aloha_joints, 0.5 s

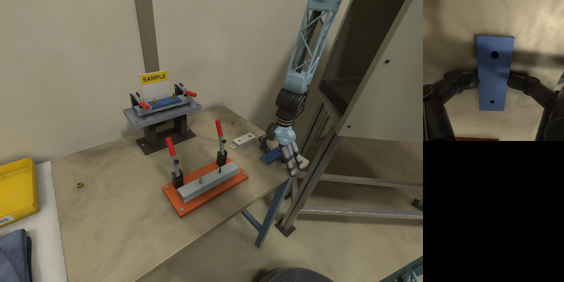R joints 36 68 2 114 60 -3 99, 479 -284 1, -1 -1 -100, -97 25 1, 40, tips 0 -33 156, 30 118 162, 0 30 158, -30 117 163. Torso joints 811. Base. Camera 334 421 583, 45 -65 -62, -80 -60 5
[0.629, 1.184, 0.043, 1.990, 1.044, -0.059, 1.734, 0.26, 0.000, -0.033, 0.156, 0.030, 0.118, 0.162, 0.000, 0.030, 0.158, -0.030, 0.117, 0.163, 0.811, 0.000, 0.000, 0.000]

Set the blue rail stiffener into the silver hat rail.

[0.546, 1.109, 0.047, 2.087, 0.925, -0.078, 1.602, 0.17, 0.000, -0.026, 0.156, 0.030, 0.104, 0.172, 0.000, 0.022, 0.156, -0.030, 0.105, 0.171, 0.811, 0.000, 0.000, 0.000]
